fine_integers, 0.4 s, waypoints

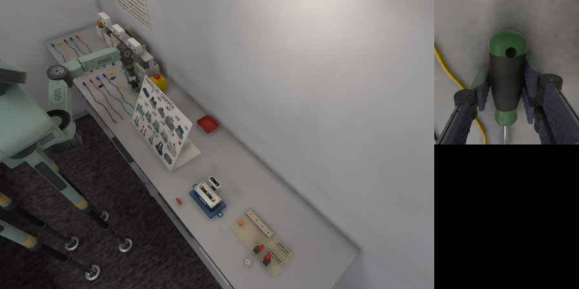R 754 304 21, 0 -1 -100, 95 -30 0, 32. Base. Camera 169 -908 1094, 45 38 -81, 68 -74 3
75390,30359,2073,25326,18485,-91,3215,0,0,0

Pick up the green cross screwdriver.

75391,30359,3873,25348,18442,-128,44,5,57,-1
